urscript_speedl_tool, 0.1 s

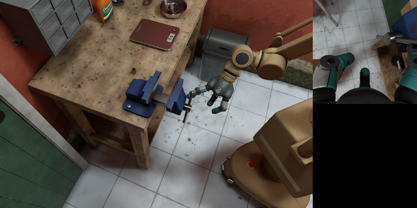R 202 778 455, -41 81 -41, -49 19 85, 77, tips 0 -35 119, 78 45 112, -19 11 120. Camera 1680, -1 86 51, 100 1 0

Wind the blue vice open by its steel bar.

speedl(in_tool([0.086, -0.086, 0.067, 0.00, 0.00, 0.00]), a=5)
rq_move(100)
set_thumb([0.000, 0.000, 0.000])
set_index([0.000, 0.000, 0.000])
set_middle([0.000, 0.000, 0.000])
